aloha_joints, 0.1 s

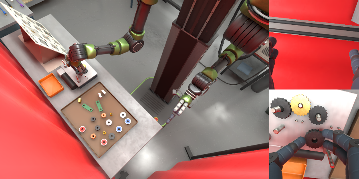R joints 16 4 109 -34 -92 -125, 473 -394 941, 0 1 -100, -20 98 1, 29, tips 0 -24 145, 12 22 147, -12 23 147. L joints -7 -55 140 -10 -31 13, 359 215 1071, 100 0 7, 7 0 -100, 126, tips 0 75 145, 12 -74 147, -12 -74 147. Torso joints 696. Base. Camera 694 193 1857, -36 -24 -90, -67 74 7
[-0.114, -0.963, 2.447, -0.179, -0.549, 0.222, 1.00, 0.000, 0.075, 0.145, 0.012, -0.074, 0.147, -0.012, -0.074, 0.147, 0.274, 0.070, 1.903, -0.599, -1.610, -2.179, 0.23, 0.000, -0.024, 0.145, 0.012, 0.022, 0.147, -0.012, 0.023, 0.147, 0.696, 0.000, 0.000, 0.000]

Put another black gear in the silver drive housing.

[-0.113, -0.963, 2.447, -0.178, -0.549, 0.221, 1.00, 0.000, 0.075, 0.145, 0.012, -0.074, 0.147, -0.012, -0.074, 0.147, 0.274, 0.063, 1.888, -0.599, -1.593, -2.167, 0.12, 0.000, -0.016, 0.143, 0.012, 0.016, 0.145, -0.012, 0.016, 0.145, 0.696, 0.000, 0.000, 0.000]
